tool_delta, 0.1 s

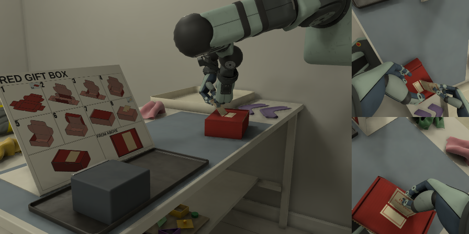R 153 233 1238, 46 71 -54, -68 67 30, 0, tips 13 33 104, 20 43 105, 5 42 105, -8 35 49. L 148 181 1093, 0 24 97, 0 -97 24, 35, tips 12 -6 104, 12 -72 105, 5 -37 62, -8 -34 55. Base. Camera 1123, 0 23 97, 100 -1 0

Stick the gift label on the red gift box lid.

R501485494504500501500t501507498i499496498m500497498r500500500 L500500500500500500499t500500500i500499501m500500499r500500499 B500500500
